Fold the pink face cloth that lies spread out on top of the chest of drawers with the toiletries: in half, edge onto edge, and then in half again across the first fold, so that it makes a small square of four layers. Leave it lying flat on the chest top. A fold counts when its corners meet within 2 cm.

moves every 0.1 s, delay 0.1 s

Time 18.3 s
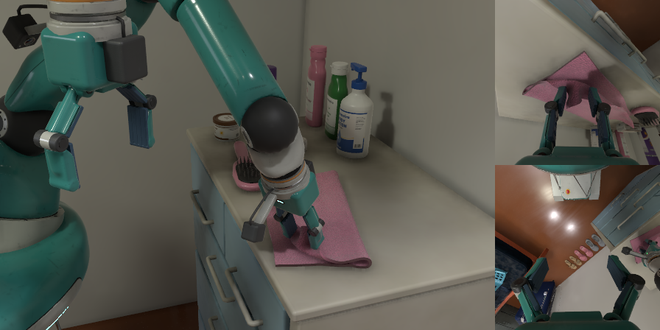C525 R467552360500600500546500589096e397496343 L524608417526591532423499564038e467511438

L498484495498514503500
L499487494498516504500
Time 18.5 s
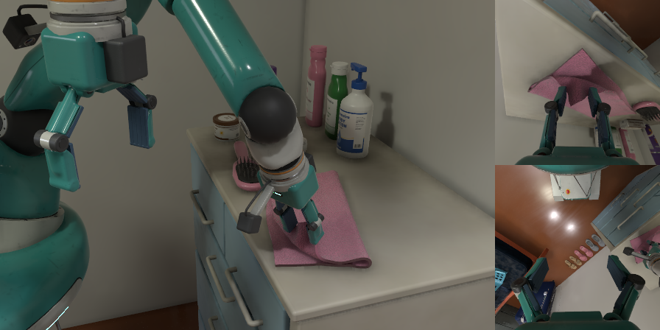C525 R467552359500600500546500589096e397496343 L523604416527591530427499569038e465509439

L499489494498516504500
L500490493498517504500
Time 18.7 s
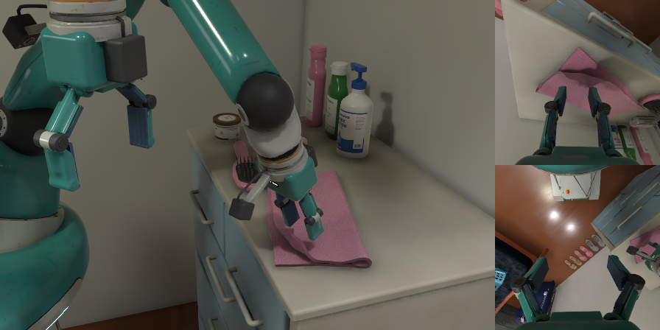C525 R467551360500600500546500589096e397496343 L523601414528593525437498577038e463508441

L500491493498517504500
L500492492498516504500
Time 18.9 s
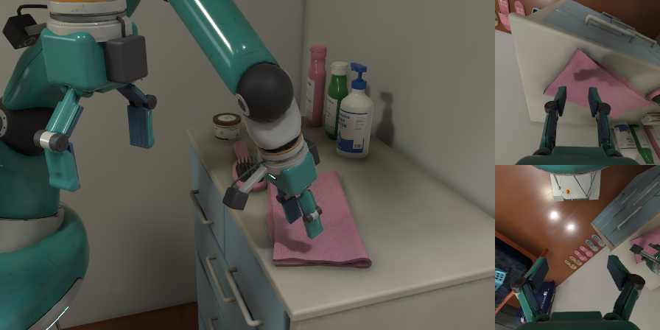C525 R467552359500600500546500589096e397496343 L523599413528594520447497585038e462506442

L500493492498516504500
L500495492497517504500
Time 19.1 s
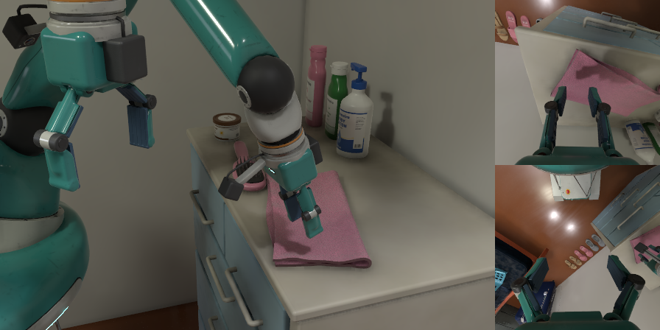C525 R467551360500600500546500589096e397496343 L523598411527595516458497591038e461506443

L500496493497517504500
L500497493498517504500
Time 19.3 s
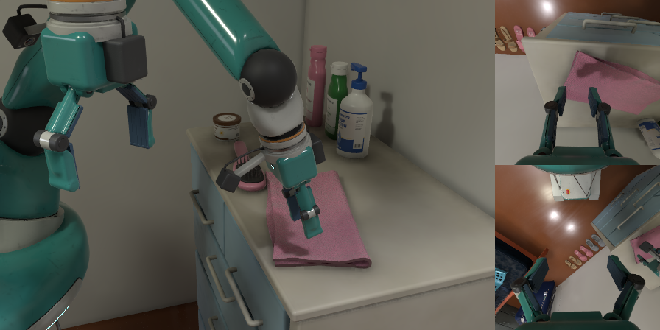C525 R467552359500600500546500589096e397496343 L523597409526596510470498595038e460505444

L500497493498516504500
L500498495498514503500
